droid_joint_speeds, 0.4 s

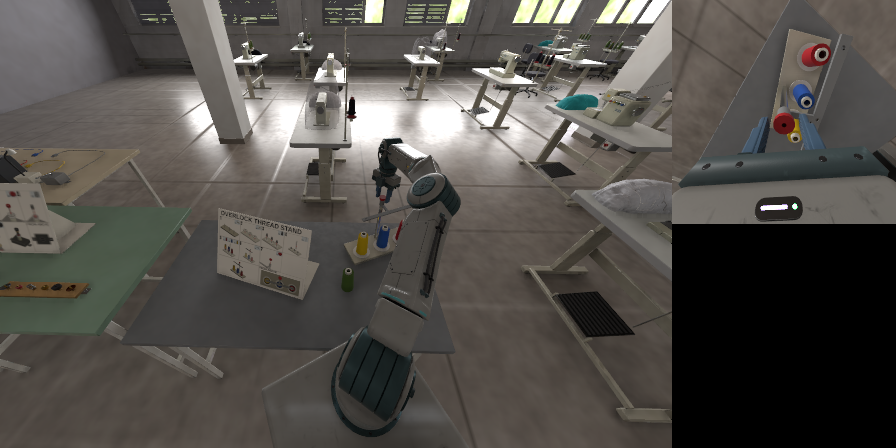R joints 59 66 54 53 131 -79 60, 596 -421 276, 0 0 -100, -98 -21 0, 43. Torso joints 613. Base. Head -27 44. Camera -3 113 868, 64 -33 -70, -46 -89 0

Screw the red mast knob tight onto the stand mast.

[0.05, 0.10, 0.25, -0.02, -0.23, -0.10, -1.96, 0.61, 0.000, 0.000, 0.000, 0.000, 0.00, 0.00]
